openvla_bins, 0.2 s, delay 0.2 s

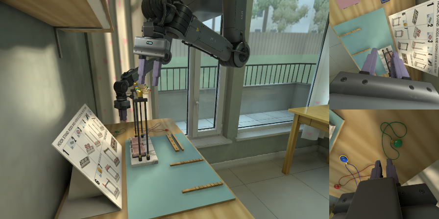R -270 60 1091, 0 96 29, -91 -12 41, 14. L -50 -88 515, -13 96 24, -96 -18 22, 34. Base. Camera 472, -2 -95 -30

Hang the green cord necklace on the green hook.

128 129 129 128 126 127 38 128 128 128 128 128 128 92 128 128 128
